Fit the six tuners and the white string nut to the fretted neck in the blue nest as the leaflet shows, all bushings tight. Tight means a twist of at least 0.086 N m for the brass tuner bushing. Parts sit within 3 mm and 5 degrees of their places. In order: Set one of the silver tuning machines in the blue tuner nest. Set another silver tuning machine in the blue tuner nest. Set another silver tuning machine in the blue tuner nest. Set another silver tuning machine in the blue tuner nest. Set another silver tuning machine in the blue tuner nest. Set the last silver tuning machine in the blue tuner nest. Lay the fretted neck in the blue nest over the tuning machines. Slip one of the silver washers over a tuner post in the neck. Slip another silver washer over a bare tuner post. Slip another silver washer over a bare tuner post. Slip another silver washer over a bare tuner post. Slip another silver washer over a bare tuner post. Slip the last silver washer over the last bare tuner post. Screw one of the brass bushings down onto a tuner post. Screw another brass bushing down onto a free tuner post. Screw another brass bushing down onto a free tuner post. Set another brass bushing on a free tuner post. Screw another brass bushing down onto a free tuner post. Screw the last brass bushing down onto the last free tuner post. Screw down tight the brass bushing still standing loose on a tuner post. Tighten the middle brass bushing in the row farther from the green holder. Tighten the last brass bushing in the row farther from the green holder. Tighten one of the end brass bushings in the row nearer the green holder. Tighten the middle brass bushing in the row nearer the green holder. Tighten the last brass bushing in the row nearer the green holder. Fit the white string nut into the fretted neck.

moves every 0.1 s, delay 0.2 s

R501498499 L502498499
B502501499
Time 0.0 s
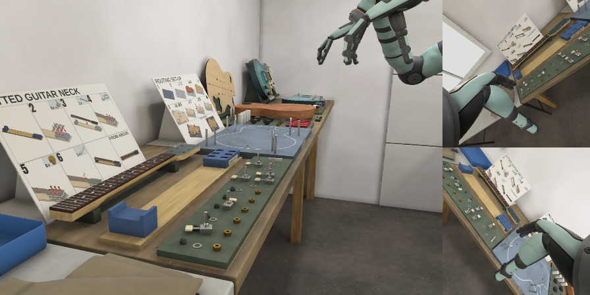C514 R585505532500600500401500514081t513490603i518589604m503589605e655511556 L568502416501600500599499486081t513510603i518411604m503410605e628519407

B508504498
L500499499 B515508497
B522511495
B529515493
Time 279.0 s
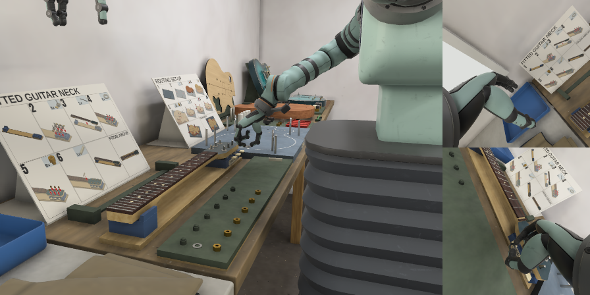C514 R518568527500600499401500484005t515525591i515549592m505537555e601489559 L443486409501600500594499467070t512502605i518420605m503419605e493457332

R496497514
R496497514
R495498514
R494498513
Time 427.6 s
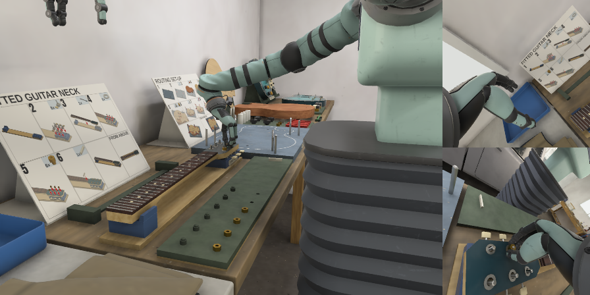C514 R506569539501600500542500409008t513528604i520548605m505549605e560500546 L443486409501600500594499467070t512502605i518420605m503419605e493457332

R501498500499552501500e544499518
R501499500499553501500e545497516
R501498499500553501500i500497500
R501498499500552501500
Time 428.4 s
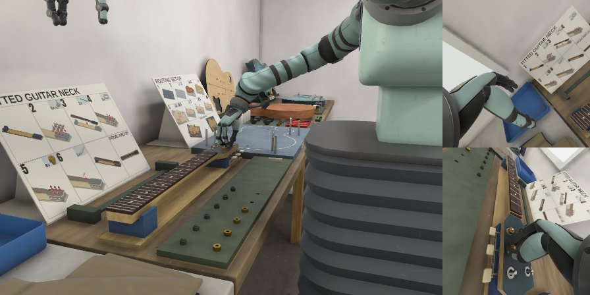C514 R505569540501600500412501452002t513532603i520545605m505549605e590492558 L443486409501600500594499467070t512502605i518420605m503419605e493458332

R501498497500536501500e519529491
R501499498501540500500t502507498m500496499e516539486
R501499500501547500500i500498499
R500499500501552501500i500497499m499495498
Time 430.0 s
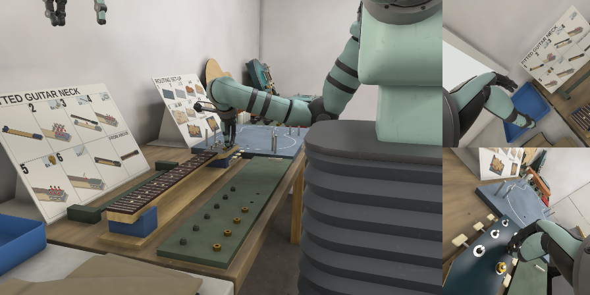C514 R505569540499600500532500595000t511533604i519545605m505548605e571539508 L443487408501600500594499467070t512502605i518420605m503419605e493457332

R502499500t500501500i500500499
Rt500501500i500501500m500501500
Rt500500499
Rt500499499i500502500m500502500
Rt500498500i500503500m500503500
Rt500497500i500504500m500504500
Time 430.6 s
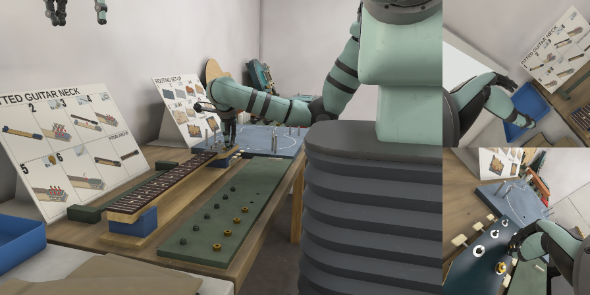C514 R505569540499600500532500595002t512532604i520545605m505549605e571539508 L443486408501600500594499467070t512502605i518420605m503419605e493457332

Rt500492500i500510500m500509500
Rt501492500i500511500m500509500
Ri500511500m500506500
Rt501497501i500504501m500500501
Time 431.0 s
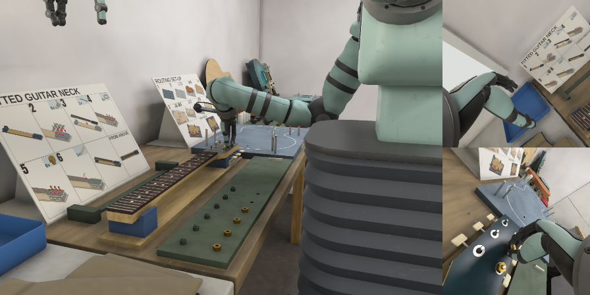C514 R505569540500600500532500595013t511527604i520552605m505555605e571539508 L443486408501600500594499467070t512502605i518420605m503419605e493457332

R501499500500493500500i500499501
R500498500500481500500m500498500e516500517
R500498501500468501500
R501499501500457501500
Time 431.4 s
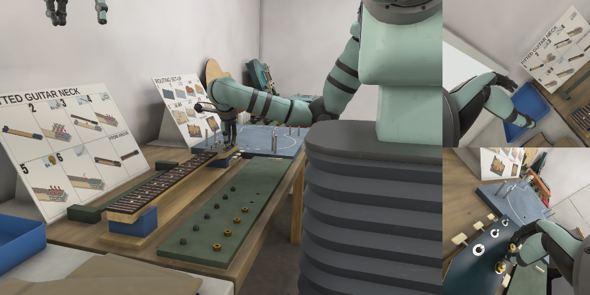C514 R505569540500600500524500597022t512523605i520558605m505557606e574539512 L443486408501600500594499467070t512502605i518420605m503419605e493457332

R503499501500450500500
R503499500499447500500e537459560
R502499500499447500500e532454552
R501499500498447500500t500499500
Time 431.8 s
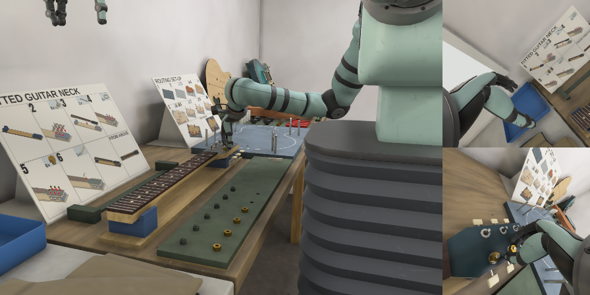C514 R505569540499600501458499591021t513523605i520556605m505556605e590527536 L443486408501600500594499467070t512502605i518420605m503419605e493457332

R501499499498447500500
R502499499499447500500
R502499500499448500500
R501499501498451500500
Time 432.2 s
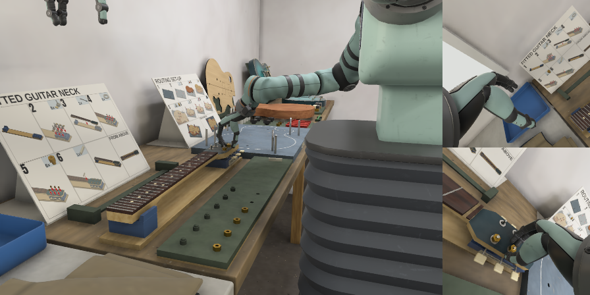C514 R505569539500600501402500522021t513522605i520556605m505556605e598508552 L443486408501600500594499467070t512502605i518420605m503419605e493457332

R501499502498454500500
R500499503499455500500
R500498501499453501500
R500498499499449501500
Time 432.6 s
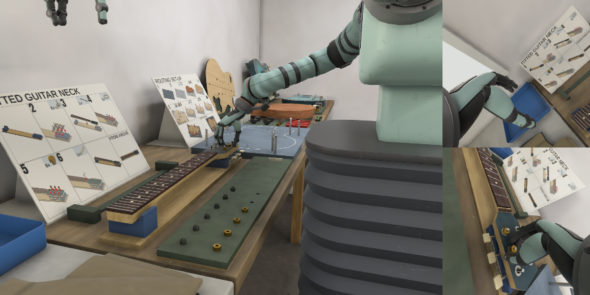C514 R505569539501600500409501459021t513522605i520556605m505556605e592496557 L443486409501600500594499467070t512502605i518420605m503419605e493457332

R500498499499447500500
R500498499499447500500
R500498498500447500500
R500499498500447499500
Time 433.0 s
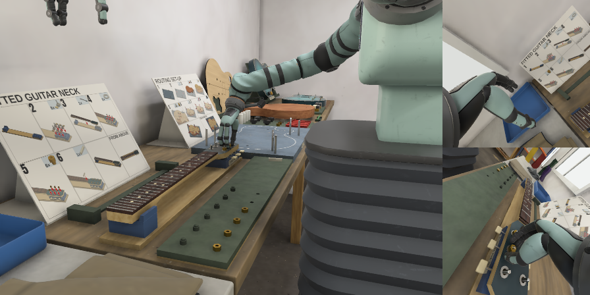C514 R506569539500600500464500407021t513522605i520556605m505556605e578502552 L443486409501600500594499467070t512502605i518420605m503419605e493457332

R499498499501449499500t499500500
R500498499501457500500
R500498499500467499500
R501498499501482499500
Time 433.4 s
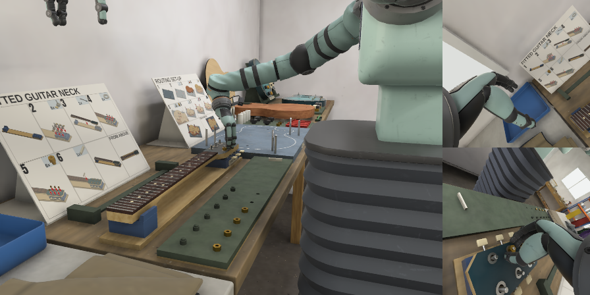C514 R506569539500600499539500408021t513523605i520556605m505556605e560502545 L443486409501600500594499467070t512502605i518420605m503419605e493457332

R501498499501494500500
hold
Rt500503500i500497500m500498500
Rt500505500i500494500m500495500
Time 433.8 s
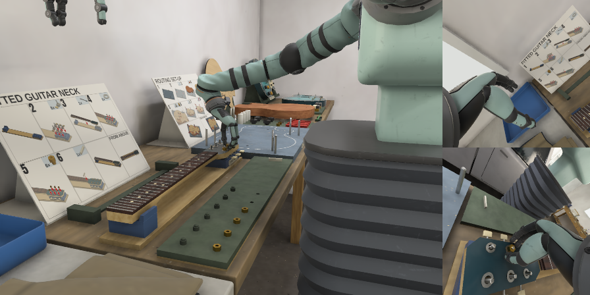C514 R506569539500600500559500419021t513523605i520556605m505556605e557502543 L443486408501600500594499467070t512502605i518420605m503419605e493457332

Rt500505500
Rt500505500i500494500m500495500
Rt500505500m500495500
Rt500503499i500498499m500499500
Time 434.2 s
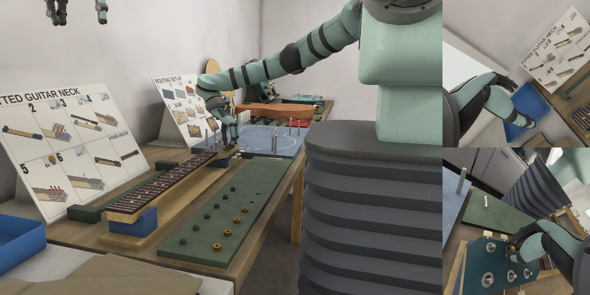C514 R506569539500600500559500419012t513526605i520551606m505552605e556502543 L443486409501600500594499467070t512502605i518420605m503419605e493457332

Rt501506498i499497499m500499499
hold
Rt501509498i499495499m500497499
hold
Rt501508498
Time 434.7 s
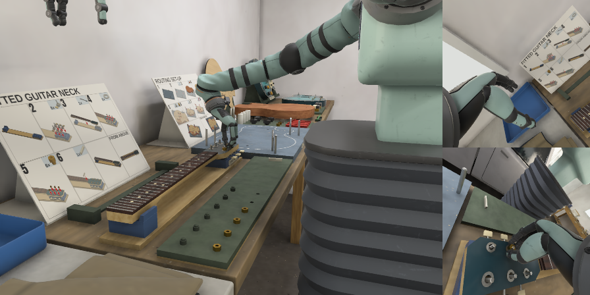C514 R506569539500600500559500419007t512529605i520549606m505548604e556502543 L443486409501600500594499467070t512502605i518420605m503419605e493457332

hold
Rt501509497i499495498
R501499499500502500500
R501499499500512500500
R502498499500525500500t502509497
R502498499500538500500i499495498m500498499
R502499499500548500500t503510497
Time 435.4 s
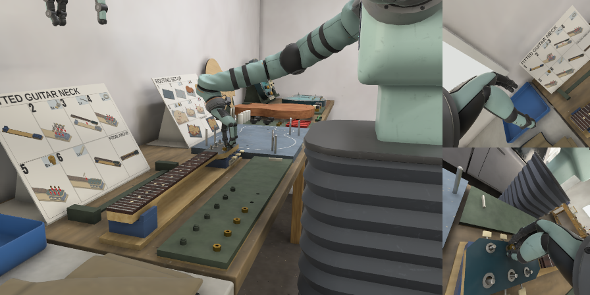C514 R506569539501600500548500412007t512529604i520548605m505548604e560502545 L443486409501600500594499467070t512502605i518420605m503419605e493457332

R502499499499552501500e544500518
R502498500499553501500
R501498500500554501500t502508498
R501498499500553501500
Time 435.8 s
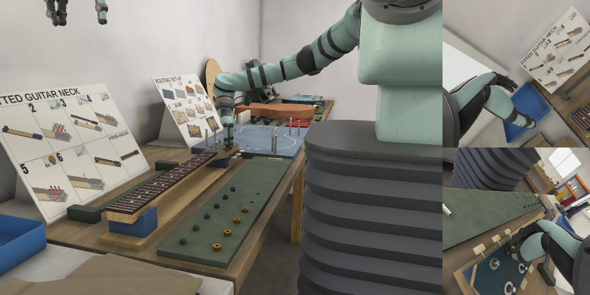C514 R505569539501600500477500403002t511531604i519546604m505547604e579502552 L443486409501600500594499467070t512502605i518420605m503419605e493457332

R501498499500550501500m500498499
R501499499500547501500i499496499
R502499498499545501500e516494503
R501498496499542501500e519520493
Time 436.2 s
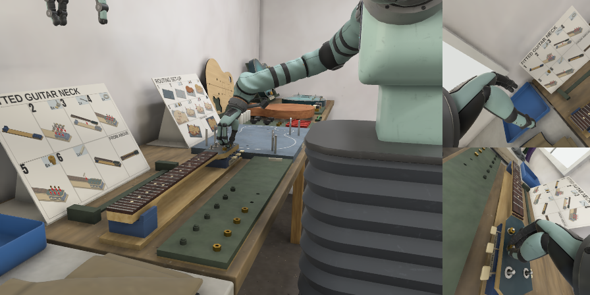C514 R505569540501600501415502448002t511532604i520547605m505547604e592496557 L443486409501600500594499467070t512502605i518420605m503419605e493457332

R501499497500543501500e518539484
R501499499501548501500e511544479
R501498499501552501500
R500498499501554501500
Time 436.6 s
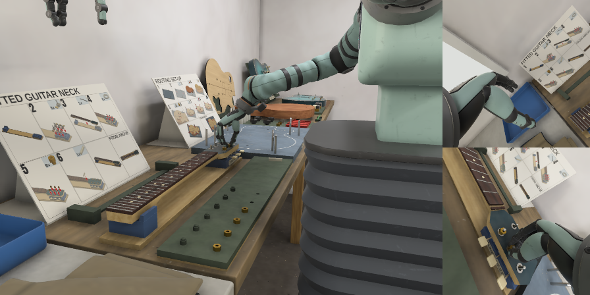C514 R505569540501600499401501512002t510532604i519546605m505548604e599509551 L443486409501600500594499467070t512502605i518420605m503419605e493457332

R500498498501554501500t504506498
R500498498501554500500
R500498499501553499500
R499498499502553499500
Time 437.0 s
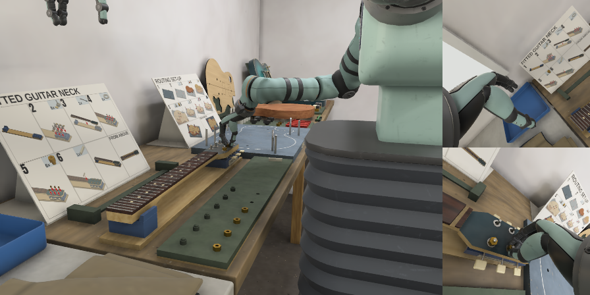C514 R505569540499600498441501580002t511532604i519547605m505548604e591528536 L443486409501600500594499467070t512502605i518420605m503419605e493457332

R500498498502550499500
R501498498501541499500
R501499498501529499500
R501499499502515499500e483499484
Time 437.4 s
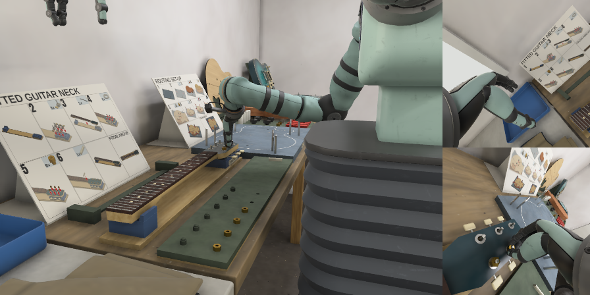C514 R505569540498600499513501599003t511532604i519547605m505547604e574540511 L443486408501600500594499467070t512502605i518420605m503419605e493457332

hold
hold
R500498499500500500500t504505499m500498500
R500498499t504504499
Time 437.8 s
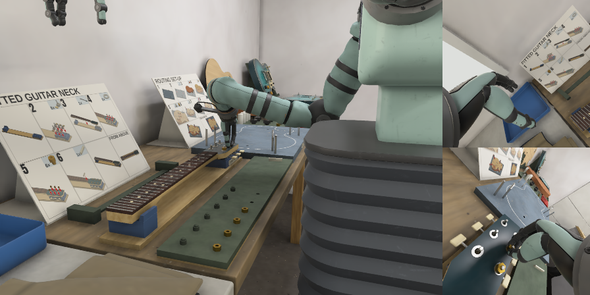C514 R506569540499600500532500595003t511532604i519547605m505547604e571540507 L443486408501600500594499467070t512502605i518420605m503419605e493457332

Rt502503499i500497499m500499499
Rt500501500i500499500m500500499
Rt499500500i500501500
Rt500499500i499501500m500501500
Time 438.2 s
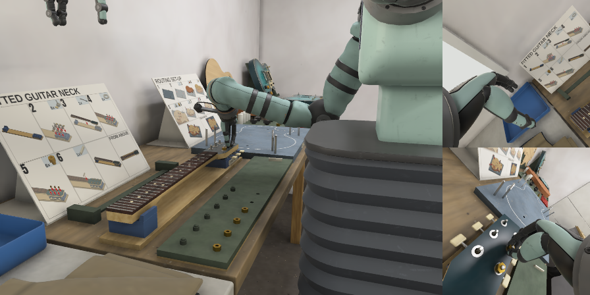C514 R506569540499600500532500595003t512531604i520547605m505548604e570540506 L443486408501600500594499467070t512502605i518420605m503419605e493457332

Rt500498500i500502500m500502500
Rt501497500i500502500m500503500
Rt501493500i500507500m500507500
Rt501493500m500508501
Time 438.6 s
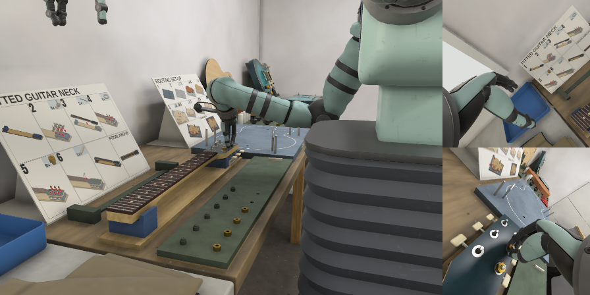C514 R505569540499600500532500595007t511530604i520549606m505550604e570540506 L443486408501600500594499467070t512502605i518420605m503419605e493457332

Ri500505500m500505501
Rt501497500m500501501
R502499501500496500500
R501499501500485500500
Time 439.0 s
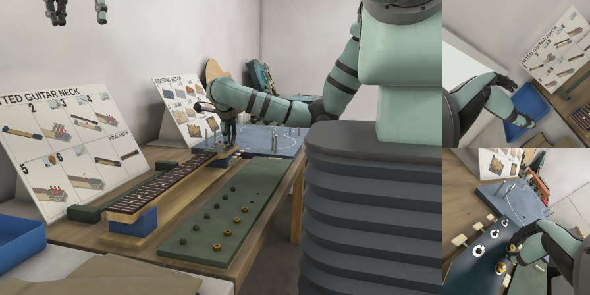C514 R505569540499600500532500595020t512523604i520556605m505557605e570540506 L443486408501600500594499467070t512502605i518420605m503419605e493457332

R501498501500472500500
R502498501500460500500e536484555
R502499500500451500500
R503500500499447500500
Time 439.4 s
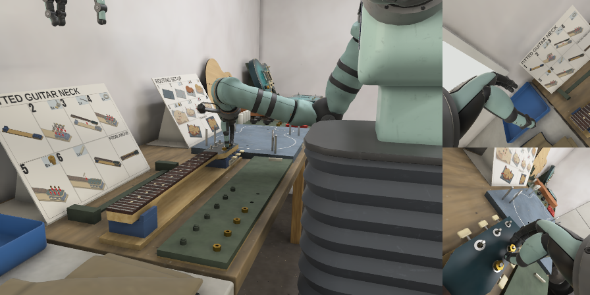C514 R505569540499600501502499600021t512523604i520556605m505556605e581537521 L443487408501600500594499467070t512502605i518420605m503419605e493457332

R502500500498447500500
R501499500498447500500
R502498500499446500500
R502499499499446500500
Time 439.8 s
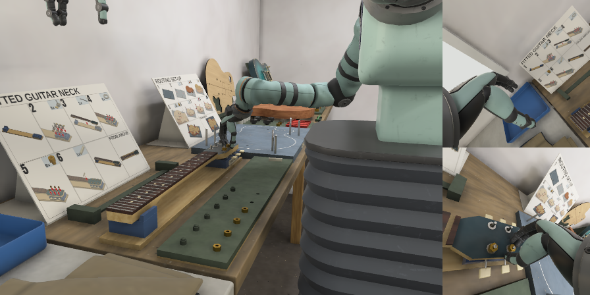C514 R505569540500600501430499571021t513523604i520556605m505556605e595520544 L443486409501600500594499467070t512502605i518420605m503419605e493457332

R501499499498448500500
R501499500498452500500i501500500e490456521
R501499502499455501500e483463515
R501499503499456500500i501501500e483482506
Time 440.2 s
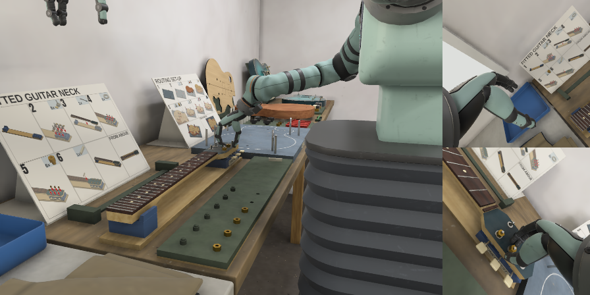C514 R505569539501600500400501499021t513523604i519556605m505556605e596500555 L443486408501600500594499467070t512502605i518420605m503419605e493457332

R500499502499456500500
R500499499499453501500
R501498499499449501500
R501498499499447500500m500501500
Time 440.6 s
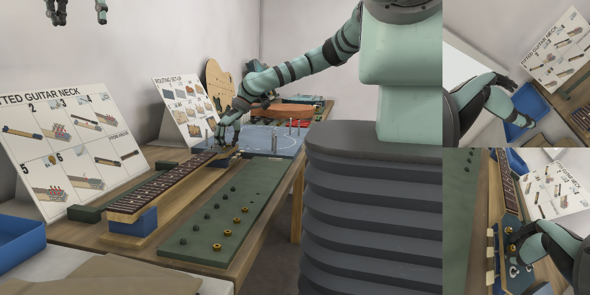C514 R505569539500600500423500436021t513522604i520556605m505556605e588499555 L443486409501600500594499467070t512502605i518420605m503419605e493457332

R500498499500447500500
R500498498500447500500i499500500
R500498498501447499500
R500498499501452499500
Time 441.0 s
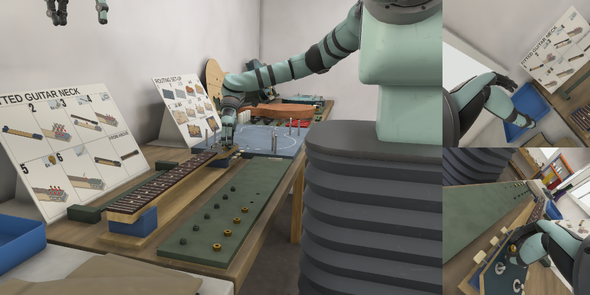C514 R506569539499600499493499400021t513523604i521556605m505556605e570502550 L443486409501600500594499467070t512502605i518420605m503419605e493457332

R501498499501461499500
R501498499501475499500
R501498499501489500500
hold
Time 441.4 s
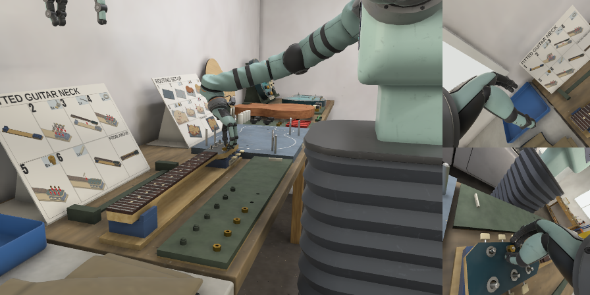C514 R506569539500600499554499416021t513523604i520557605m505557605e557502543 L443487408501600500594499467070t512502605i518420605m503419605e493457332

hold
Rt500504500i500496500m500495500
hold
Ri500495500m500495500
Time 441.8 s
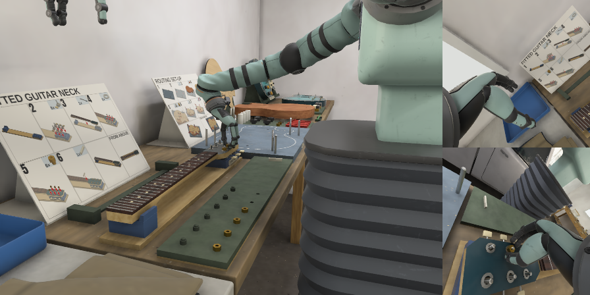C514 R506569539500600500559500419021t513523604i520556605m505556605e557502543 L443486409501600500594499467070t512502605i518420605m503419605e493457332

Rt500503500i500495500m500495500
Rt500498500i500495500m500496500
Rt500501500i500500499m500500499
Rt500505499i500500499m500499499
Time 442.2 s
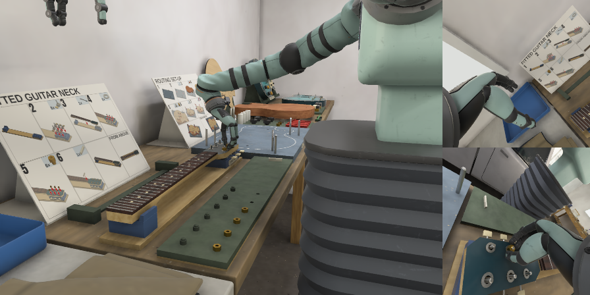C514 R506569539500600500559500419012t513526604i520551605m505550605e556502543 L443486409501600500594499467070t512502605i518420605m503419605e493457332

Rt501511497i500497498m500496498
Rm500496499
Ri499497500
hold
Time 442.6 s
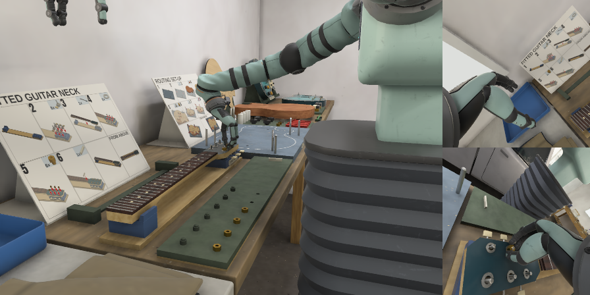C514 R506569539500600500559500419008t513528604i520549604m505548604e556502543 L443486409501600500594499467070t512502605i518420605m503419605e493457332

hold
Ri500497499
Rt500508498
Rt500506498i500498499
R501498499500504500500t500505499i500499500m500498499
R501498499500515500500
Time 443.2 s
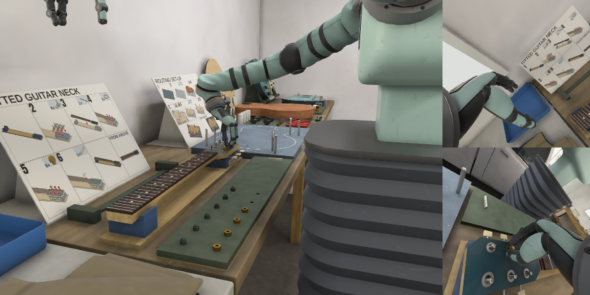C514 R506569539500600500559500419008t513528604i520548605m505548605e556502543 L443486409501600500594499467070t512502605i518420605m503419605e493457332

R502498499500527500500
R502499500500540500500i499498499e529500516
R501499500499549500500t501507498m500497499e539499519
R502498500499552501500t501508498i499498499e545499517
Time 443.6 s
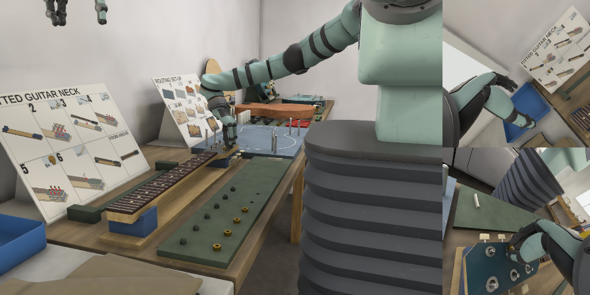C514 R506569539501600500532500405008t512527604i520548605m506548604e565502547 L443486409501600500594499467070t512502605i518420605m503419605e493457332

R502498500500553501500t502509498m499496499e546498514
R501499500500553501500i500497500e543494512
R501499499499552501500i500497499
R501499499500548501500i500496499
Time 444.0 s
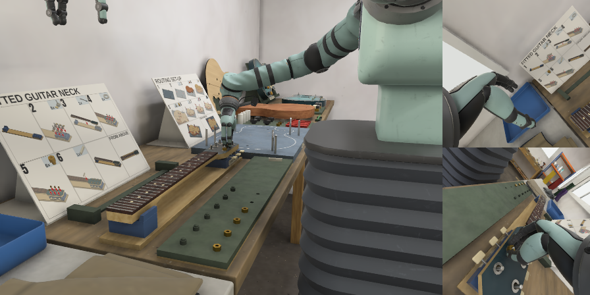C514 R505569539501600500454501411007t512528604i519548605m505548605e584500554 L443486409501600500594499467070t512502605i518420605m503419605e493457332

R501499499500545501500t502508497i499495498m500495498
R502499498499543501500e515496502
R501499496499540501500e518522493
R501499497500541500500e517539485
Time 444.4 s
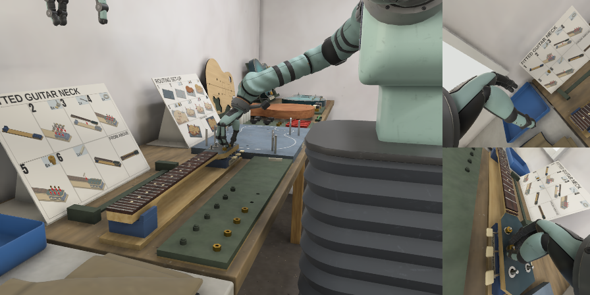C514 R505569540501600500406501465006t512529604i520548605m505547605e594495557 L443486409501600500594499467070t512502605i518420605m503419605e493457332

R501499499500548500500
R501499499501552501500
R501499499502553501500
R500499499501554500500
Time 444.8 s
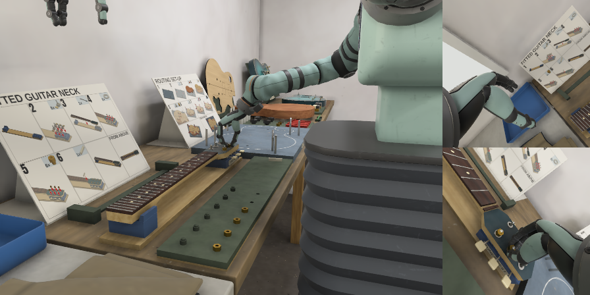C514 R505569540500600498405501532006t512529604i520548605m505547604e598512550 L443486409501600500594499467070t512502605i518420605m503419605e493457332

R500499499501554500500
R500498499501553499500t503508499
R500498499501553499500
R500498499502550499500
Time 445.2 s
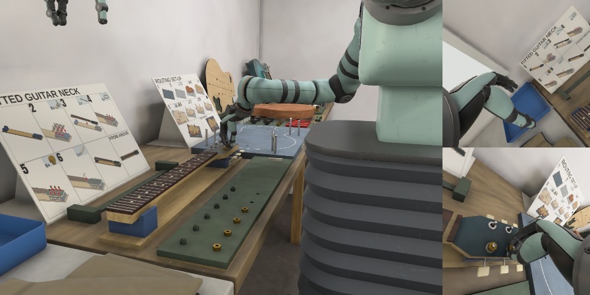C514 R505569540498600498458501591005t512529604i520548605m505547604e587531532 L443486409501600500594499467070t512502605i518420605m503419605e493457332

R500498498502541499500
R501499498501529498500e469508455
R501499499501515499500t503509497i499494498m500495498
R501499499
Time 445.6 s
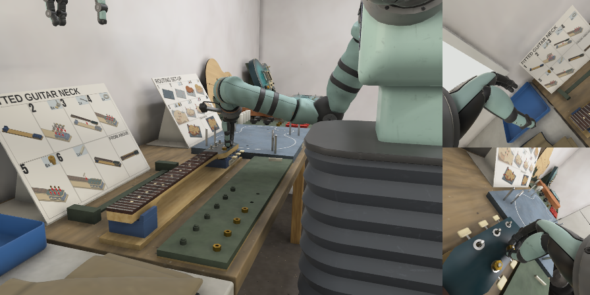C514 R505569540498600499525501597005t513529605i520548605m505547605e572540508 L443486408501600500594499467070t512502605i518420605m503419605e493457332

hold
hold
Rt501506498i499496499m500497499
Rt500501500i500499500m500499500
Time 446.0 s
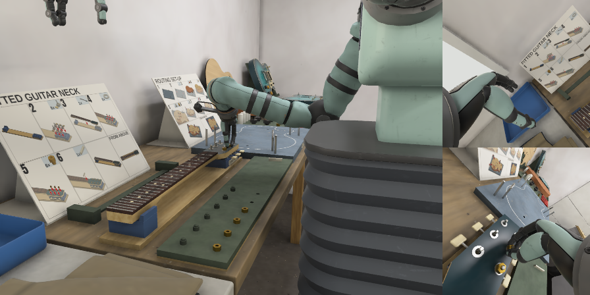C514 R506569540499600500532500595005t513530604i521548605m505546605e570540506 L443486408501600500594499467070t512502605i518420605m503419605e493457332

Rt500499500i500501500m500501500
Rt500499500i500501500m500502500
Rt500498500i500502500m500503500
R501499500t500497500i500503500m500503500
Rt500494500i500507500m500508500
Ri500507500m500509500
Rt500497500i499504500m501508500
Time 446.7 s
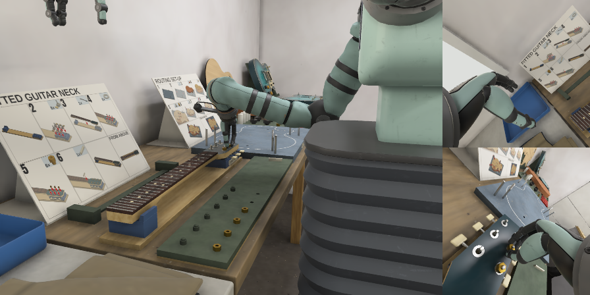C514 R505569540499600501532500595013t513526605i521552605m505551605e570540506 L443486408501600500594499467070t512502605i518420605m503419605e493457332

Rm501502500
R501499500500496500500
R501498500500485500500
R501498501500472500500
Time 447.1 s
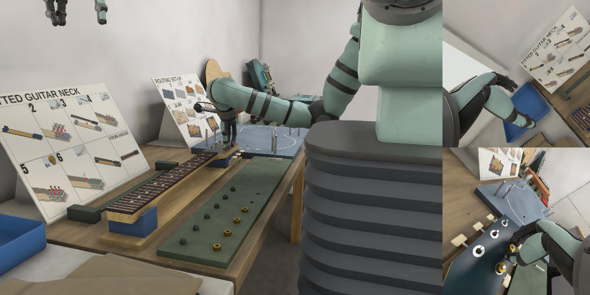C514 R505569540499600501531500595022t513523605i520556605m505558605e571540507 L443486408501600500594499467070t512502605i518420605m503419605e493457332

R502499502500460500500e536485554
R503499501500451500500e541472565
R503499500499447500500
R502499500498447500500
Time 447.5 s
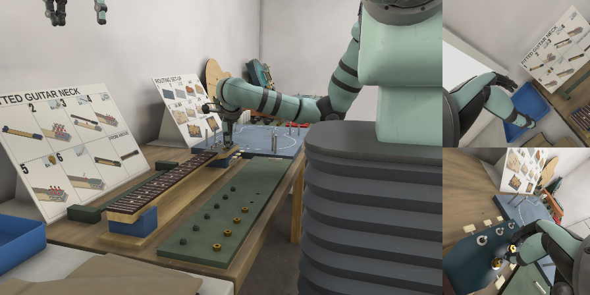C514 R505569540499600502483498599021t513523605i520556605m506557605e585534528 L443486408501600500594499467070t512502605i518420605m503419605e493457332

R501498500498447500500
R501498500499446500500
R501499499499446500500
R502499499498448501500
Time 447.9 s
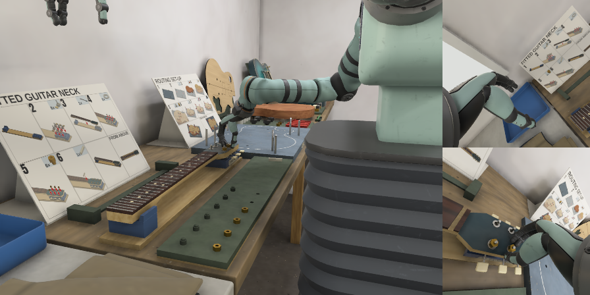C514 R505569540500600500417500556021t513523605i520556605m506557605e597515547 L443486409501600500594499467070t512502605i518420605m503419605e493457332

R502499500498451501500
R501499502499455500500e483463516
R500499503500456500500
R500498503500455500500
